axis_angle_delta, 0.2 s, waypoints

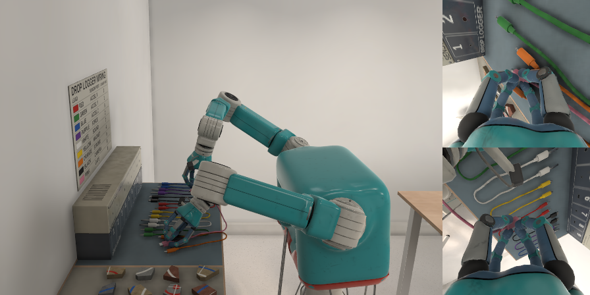R 430 -142 123, 26 -10 -96, 36 -91 19, 8, tips 0 -16 122, 6 0 117, 0 5 116, -17 0 122. L 499 30 19, 67 33 -67, -12 -84 -53, 5, tips 0 14 121, 4 0 117, 0 -5 117, -17 0 123. Base. Camera 379 1142 650, -3 -96 -29, -100 3 2

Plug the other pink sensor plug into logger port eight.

right position: 0.7 0.2 0.7; rotation: -0.05 -0.70 0.72 4.7; gripper: 0.0; thumb: -0.1 1.3 -0.7; index: -0.9 0.0 -0.6; middle: 0.0 -0.8 -0.4; ring: 2.4 0.6 -1.6
left position: -0.1 0.1 1.6; rotation: -0.83 -0.51 -0.23 0.1; gripper: 0.0; thumb: 0.0 -2.8 -2.2; index: -2.7 0.0 -2.7; middle: 0.0 2.8 -2.8; ring: 4.2 0.0 -4.0
